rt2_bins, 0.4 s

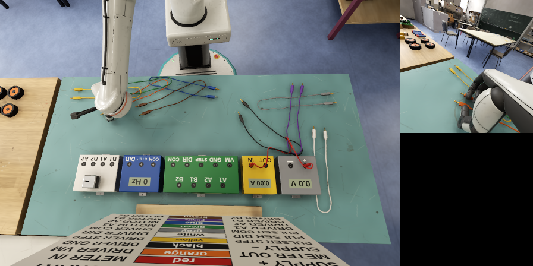R 506 -371 14, 10 -29 -95, -94 -35 0, 8, tips 24 46 155, 25 88 157, 9 62 105, -14 57 94, -30 55 85. Base. Camera 896 23 774, -32 -2 -95, 7 100 -5

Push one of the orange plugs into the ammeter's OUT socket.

0 129 128 124 128 128 128 240 128 128 128 128 128 128 128 128 128 128 128 128 128 128 128 128 128 128
